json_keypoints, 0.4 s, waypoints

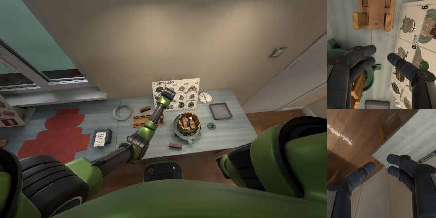R 150 -701 313, 13 -11 -98, 64 77 0, 19, tips 0 -19 145, 12 18 146, -12 18 146. L 581 -79 193, -3 1 -100, 100 -3 -3, 19, tips 0 19 146, 12 -17 147, -12 -18 147. Base. Head -6 59. Camera 100 -10 950, 51 -5 -86, -10 -99 0
{"right": {"points": [133.5, -687.9, 431.2, 137.1, -716.4, 313.1, 162.2, -686.4, 313.1], "thumb": [0.0, -18.7, 145.2], "index": [11.5, 17.5, 146.1], "middle": [-11.5, 17.6, 146.2]}, "left": {"points": [584.4, -80.2, 313.4, 600.4, -79.9, 192.8, 561.1, -78.6, 194.1], "thumb": [0.0, 18.9, 145.7], "index": [11.5, -17.4, 146.8], "middle": [-11.5, -17.7, 146.7]}, "base": [0.0, 0.0, 0.000], "head": [-0.101, 1.029]}

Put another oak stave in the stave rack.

{"right": {"points": [133.4, -687.6, 431.5, 137.0, -716.1, 313.3, 162.2, -686.1, 313.3], "thumb": [0.0, -18.3, 145.1], "index": [11.5, 17.6, 146.1], "middle": [-11.5, 17.4, 146.1]}, "left": {"points": [535.6, -230.8, 360.2, 546.2, -233.1, 239.1, 508.0, -223.6, 242.0], "thumb": [0.0, 19.1, 145.8], "index": [11.5, -17.4, 146.9], "middle": [-11.5, -18.0, 146.8]}, "base": [0.0, -0.1, 0.000]}
